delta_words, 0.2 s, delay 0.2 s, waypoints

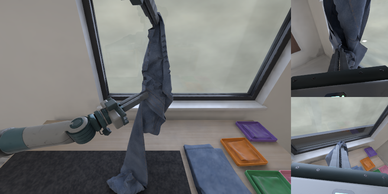R 33 -8 530, 37 56 75, 90 0 -44, 4. L -5 258 433, 79 -17 59, -60 0 80, 4. Base. Head 0 32. Camera 809, 0 53 85, 100 0 0

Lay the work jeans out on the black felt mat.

R right 25 down 23 away 10 tipaway 1 ccw 7 tipright 1 open 2 L left 17 up 22 near 1 tipnear 3 tipleft 5 close 4 B500501500 E500501
